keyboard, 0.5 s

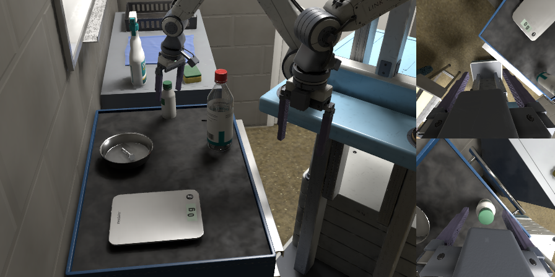R -127 692 1250, -13 99 11, 65 0 76, 80. L 193 532 747, 0 100 0, -78 0 62, 80. Camera 786, 0 57 82, 100 0 0

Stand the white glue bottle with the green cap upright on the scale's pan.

R> a5 f31 w4
